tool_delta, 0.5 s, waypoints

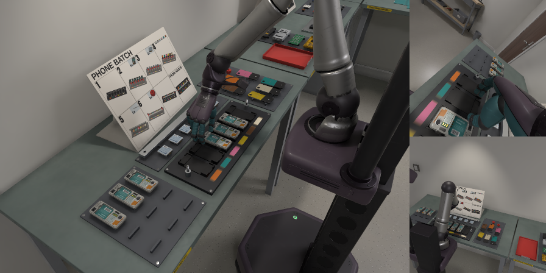R 6 667 757, 4 100 0, -52 2 -85, 48, tips 15 15 124, 24 78 125, 6 78 125, -10 40 66, -21 39 59. Camera 737, 0 67 75, 100 0 0

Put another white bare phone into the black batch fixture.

R470618495499498500499t499500500i500500500m500500500r500500500l500500500
